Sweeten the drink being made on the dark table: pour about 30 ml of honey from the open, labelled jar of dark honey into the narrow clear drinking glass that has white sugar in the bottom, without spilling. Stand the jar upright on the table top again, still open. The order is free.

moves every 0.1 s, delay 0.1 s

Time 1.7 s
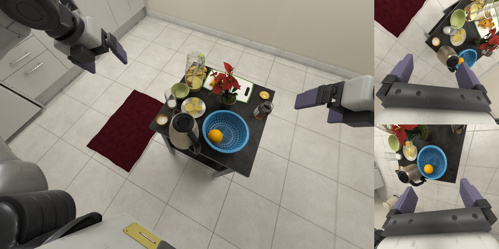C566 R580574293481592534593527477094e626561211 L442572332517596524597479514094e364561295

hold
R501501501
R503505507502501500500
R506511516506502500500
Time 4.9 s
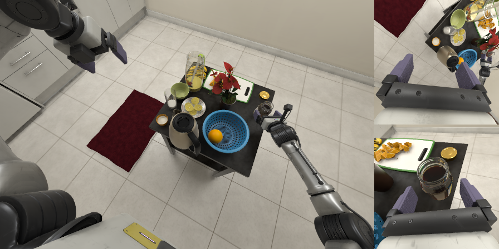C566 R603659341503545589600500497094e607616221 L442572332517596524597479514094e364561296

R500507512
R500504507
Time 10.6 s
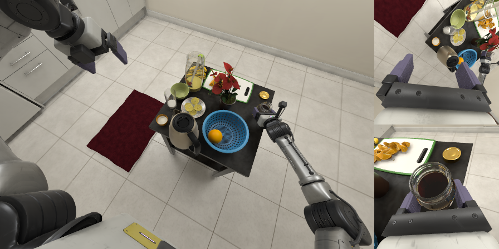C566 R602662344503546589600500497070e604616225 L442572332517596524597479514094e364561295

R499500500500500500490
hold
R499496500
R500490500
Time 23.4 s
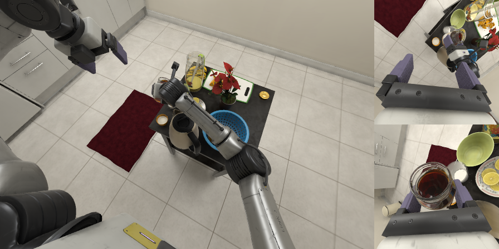C566 R471623347464572560592538510070e546608264 L442572332517596524597479514094e364561295

hold
hold
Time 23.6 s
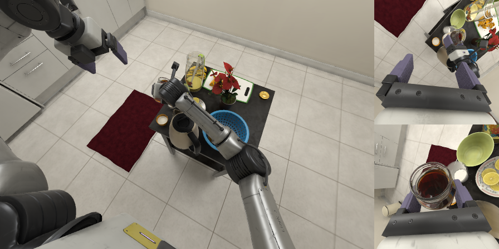C566 R471623347464572560592538510070e546608264 L442572332517596524597479514094e364561295

hold
hold
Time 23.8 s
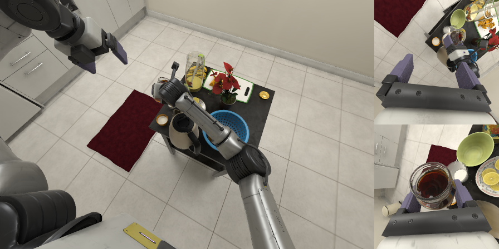C566 R471623347464572560592538510070e546608264 L442572332517596524597479514094e364561295

hold
hold
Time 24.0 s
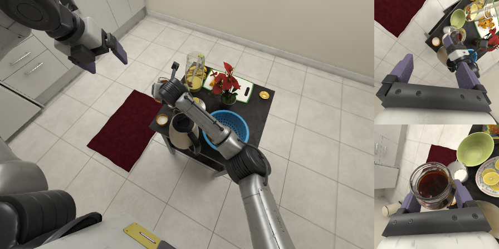C566 R471623347464572560592538510070e546608264 L442572332517596524597479514094e364561295

hold
hold
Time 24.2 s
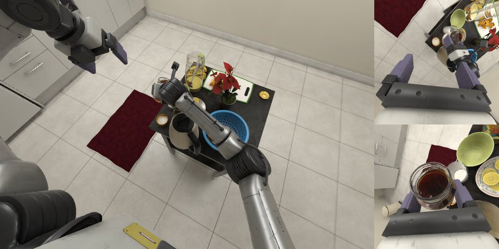C566 R471623347464572560592538510070e546608264 L442572332517596524597479514094e364561295

hold
hold
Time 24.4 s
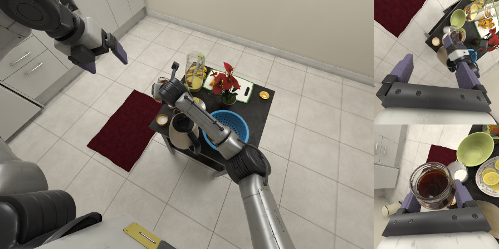C566 R471623347464572560592538510070e546608264 L442572332517596524597479514094e364561295

hold
hold
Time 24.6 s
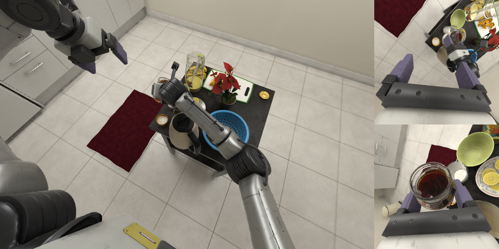C566 R471623347464572560592538510070e546608264 L442572332517596524597479514094e364561295

hold
hold
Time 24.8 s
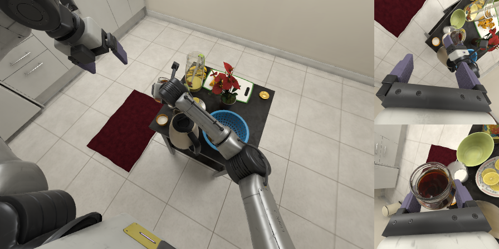C566 R471623347464572560592538510070e546608264 L442572332517596524597479514094e364561295

hold
R499500500498500502500
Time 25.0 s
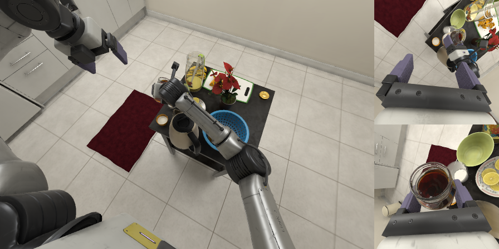C566 R471623347464572560592538510070e546608264 L442572332517596524597479514094e364561295

R499502500496500503500
R498505502493500505500
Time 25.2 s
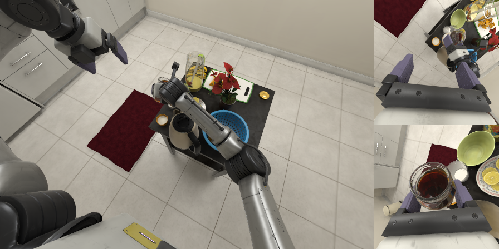C566 R471624347462573558591540509070e545608264 L442572332517596524597479514094e364561296

R497508502490500507500
R496509501488500509500
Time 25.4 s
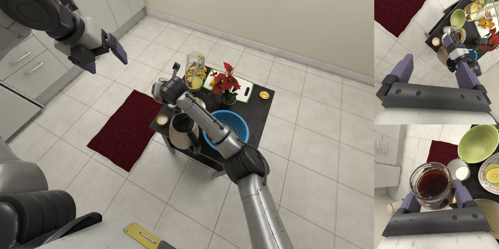C566 R470626347459575552589545506070e544608264 L442572332517596524597479514094e364561296

R496508499487500509500
R496506498486500509500
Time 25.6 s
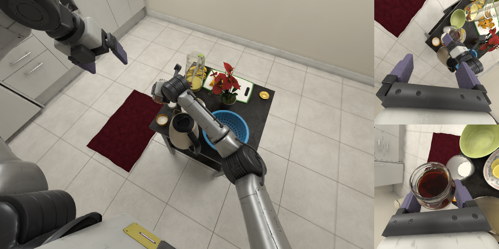C566 R469628347453577543585552501070e542608264 L442572332517596524597479514094e364561295

R497504496486500509500
R497502496488500509500
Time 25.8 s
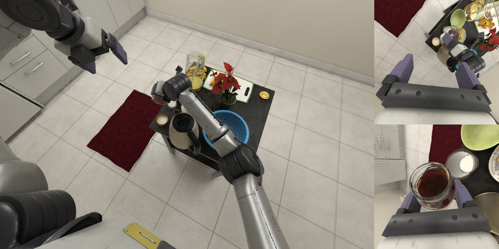C566 R469629346448577536582557495070e540608264 L442572332517596524597479514094e364561296

R498501497489500508500
R499499498492500506500
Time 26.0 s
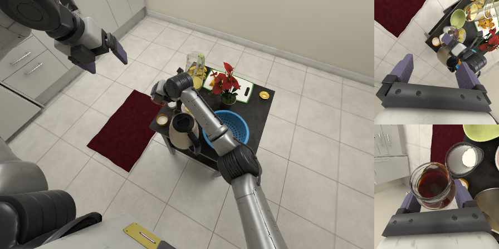C566 R468630345444577531579560492070e539608264 L442572331517596524597479514094e364561295

R499498499495500504500
R500498500497500502500
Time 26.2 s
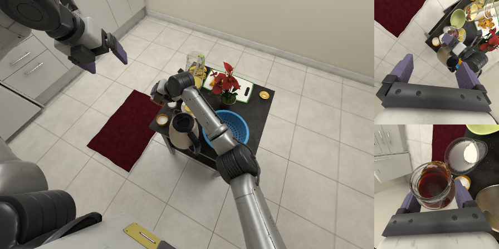C566 R468629345442577528577562489070e538608264 L442572332517596524597479514094e364561296

hold
hold
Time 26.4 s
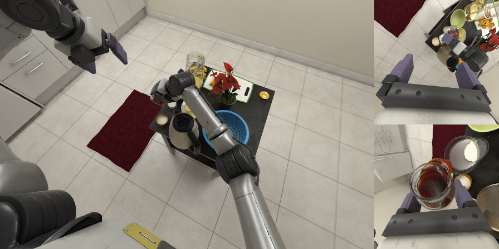C566 R468629345442577527577563489070e538607264 L442572332517596524597479514094e364561295

hold
hold
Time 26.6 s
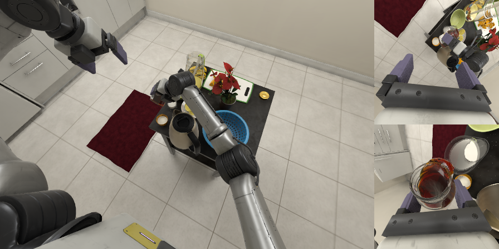C566 R468629345442577527577563489070e538607264 L442572332517596524597479514094e364561295

hold
hold
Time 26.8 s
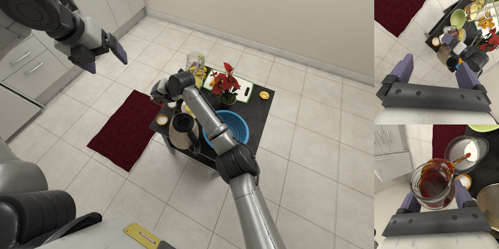C566 R468629345442577527577563489070e538607264 L442572332517596524597479514094e364561295

hold
hold
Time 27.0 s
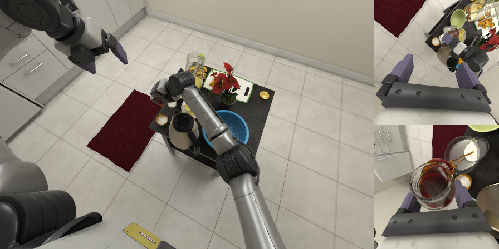C566 R468629345442577527577563489070e538607264 L442572332517596524597479514094e364561295

hold
hold
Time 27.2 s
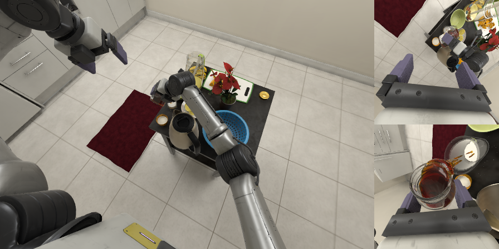C566 R468629345442577527577563489070e538607264 L442572332517596524597479514094e364561295

hold
hold
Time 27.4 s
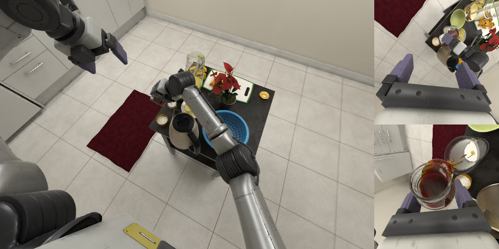C566 R468629345442577527577563489070e538607264 L442572332517596524597479514094e364561295

hold
hold
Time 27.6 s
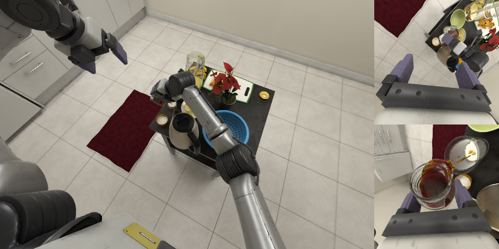C566 R468629345442577527577563489070e538607264 L442572332517596524597479514094e364561295

hold
hold
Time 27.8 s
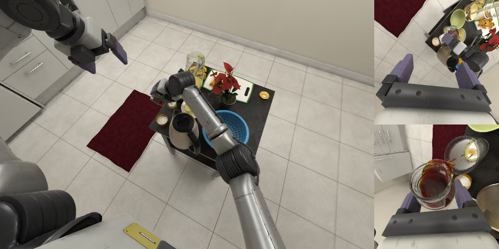C566 R468629345442577527577563489070e538607264 L442572332517596524597479514094e364561295

hold
hold
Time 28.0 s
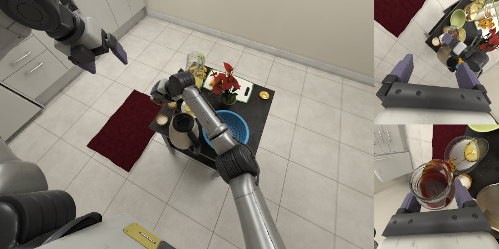C566 R468629345442577527577563489070e538607264 L442572332517596524597479514094e364561295

hold
hold
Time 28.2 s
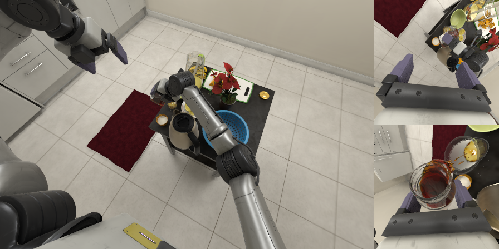C566 R468629345442577527577563489070e538607264 L442572332517596524597479514094e364561295

hold
hold
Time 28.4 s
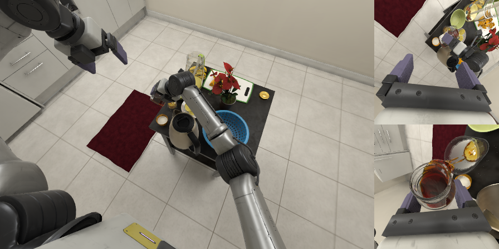C566 R468629345442577527577563489070e538607264 L442572332517596524597479514094e364561295

hold
hold
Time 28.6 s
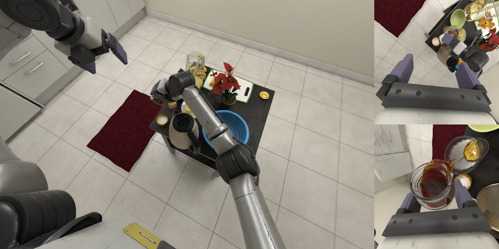C566 R468629345442577527577563489070e538607264 L442572332517596524597479514094e364561295

hold
hold
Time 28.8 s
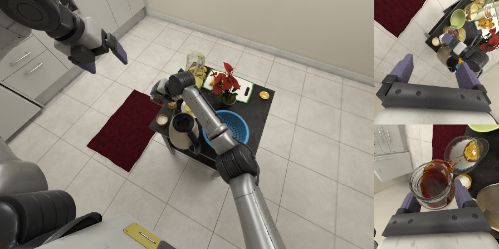C566 R468629345442577527577563489070e538607264 L442572332517596524597479514094e364561295

hold
hold
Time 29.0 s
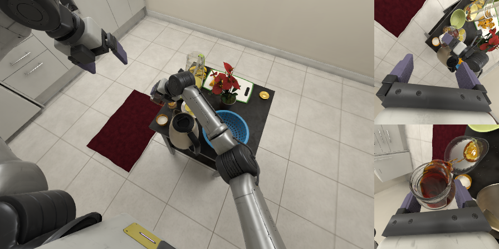C566 R468629345442577527577563489070e538607264 L442572332517596524597479514094e364561295

hold
hold
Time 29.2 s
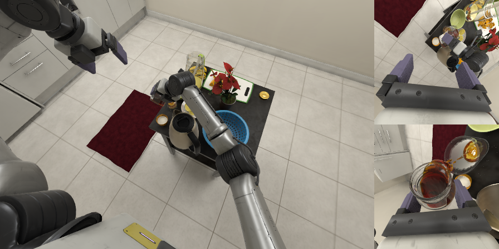C566 R468629345442577527577563489070e538607264 L442572332517596524597479514094e364561295

hold
R500499501502500499500
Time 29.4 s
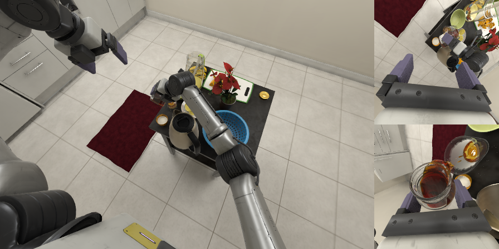C566 R468629345442577527577563489070e538607264 L442572332517596524597479514094e364561295

R501499501505500497500
R502498503509500494500
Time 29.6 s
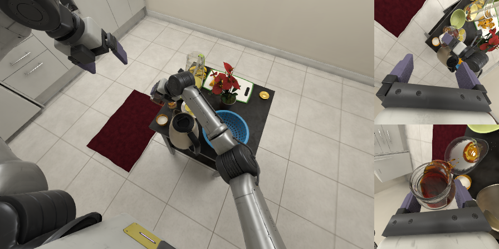C566 R468629345443577529578562490070e538608264 L442572332517596524597479514094e364561295

R503497504512500492500
R503495505514500491500
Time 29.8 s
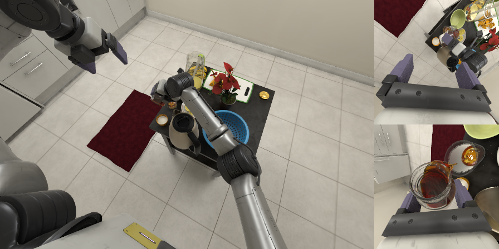C566 R469629346448577536582558495070e540608264 L442572332517596524597479514094e364561295

R504494505515500490500
R504491505516500490500
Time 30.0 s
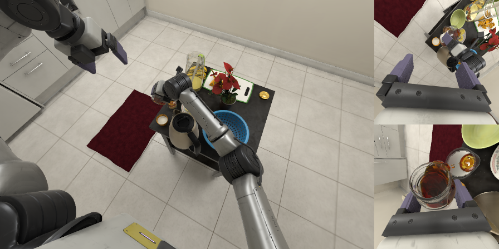C566 R469628347453577544586552501070e541608264 L442572332517596524597479514094e364561295

R504487505516500490500
R504486506514500490500
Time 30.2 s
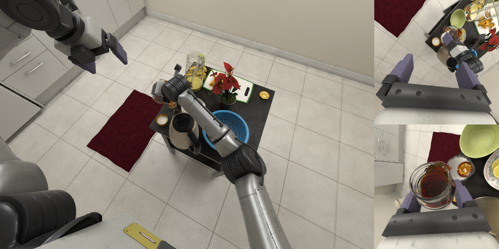C566 R470626348459574553589545507070e543607264 L442572332517596524597479514094e364561295

R504488506512500491500
R503492505510500494500
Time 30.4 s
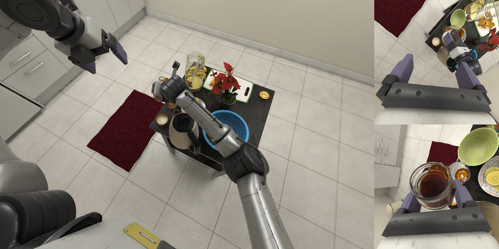C566 R471624349464572559592538510070e544606265 L442572332517596524597479514094e364561296

R502496503507500496500
R501498501
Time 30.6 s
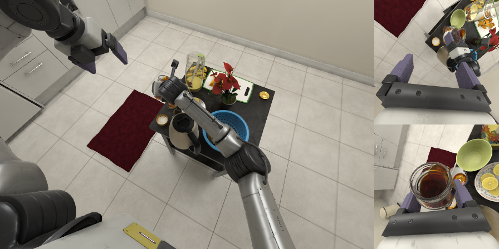C566 R472623350466570563593534512070e545606265 L442573331517596524597479514094e364561295

R500498500501500499500
hold
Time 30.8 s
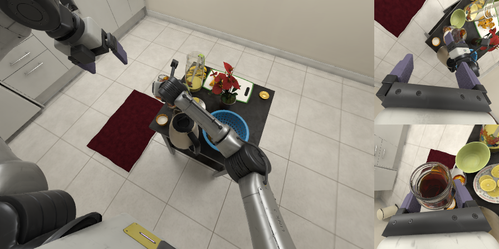C566 R472623350466570563593534512070e545606265 L442572332517596524597479514094e364561296

hold
hold
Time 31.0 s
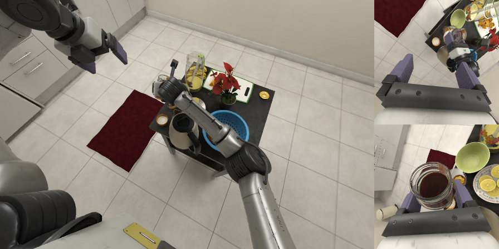C566 R472623350467570563593534512070e545606265 L442572332517596524597479514094e364561295

hold
hold
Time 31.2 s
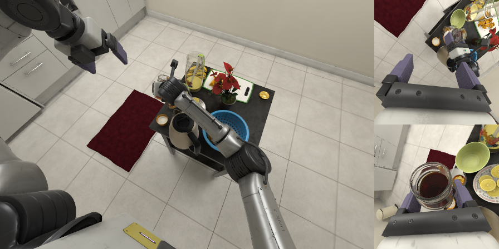C566 R472623350467570563593534512070e545606265 L442572332517596524597479514094e364561296

hold
hold
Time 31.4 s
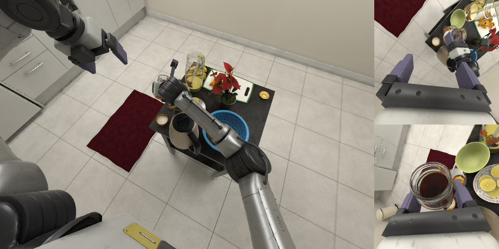C566 R472623350467570563593534512070e545606265 L442572332517596524597479514094e364561295

hold
hold
